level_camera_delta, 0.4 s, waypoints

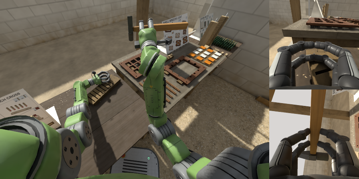R 50 184 494, -3 -5 100, 13 99 5, 19, tips 20 -15 146, 18 20 146, -18 15 144, -18 -17 147. L -227 604 621, 78 11 62, 62 -3 -78, 0, tips 18 6 130, 18 -6 130, -18 -6 130, -18 6 130. Base. Head 6 53. Camera 1406, 0 80 60, 100 0 0

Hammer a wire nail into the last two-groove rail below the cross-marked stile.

R500499500500500501485t499530484i498454470m498461476r498544469 L500490501500500500501t500498499i500504498m500505498r500496497 B500500500
